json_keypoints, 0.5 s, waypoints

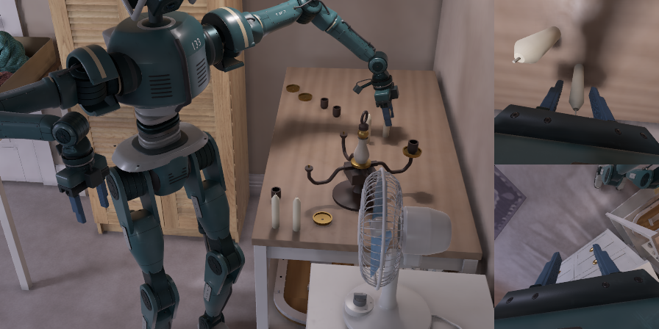R 316 -376 1082, 9 2 -100, -29 96 -1, 60. L 249 732 891, 21 15 -97, -57 82 0, 50. Base. Camera 1464 -779 1940, -68 50 -54, 61 79 -3
{"right": {"points": [305.9, -378.7, 1201.1, 327.8, -414.7, 1081.8, 304.5, -337.9, 1081.4]}, "left": {"points": [222.9, 714.7, 1007.3, 228.7, 761.2, 891.4, 268.6, 703.6, 891.5]}, "base": [0.0, 0.0, 0.000]}

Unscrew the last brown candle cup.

{"right": {"points": [305.9, -378.7, 1201.1, 327.7, -414.8, 1081.8, 304.5, -338.0, 1081.3]}, "left": {"points": [229.8, 711.9, 1103.4, 237.9, 758.4, 987.6, 272.9, 697.7, 987.0]}}
